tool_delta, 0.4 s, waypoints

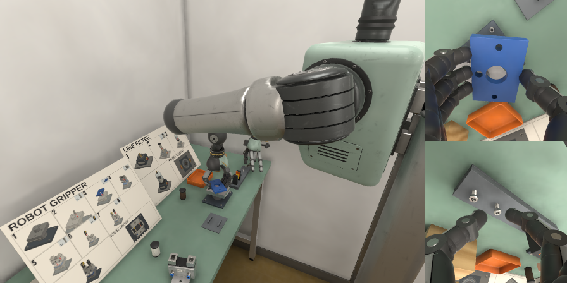R 191 650 1096, -24 96 -12, 33 -3 -94, 20, tips 0 -19 145, 23 102 129, 0 18 146, -23 100 131. L 19 605 839, 0 100 0, -93 0 -37, 51, tips 0 35 145, 23 -34 146, 0 -34 146, -23 -34 146. Base. Camera 714, 0 43 90, 100 0 0

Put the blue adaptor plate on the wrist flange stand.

R500499500500500500501t500501500i500499501m500499500r500503497 L474485502500500440485t500489498i500506499m500506499r500506499 B500500500
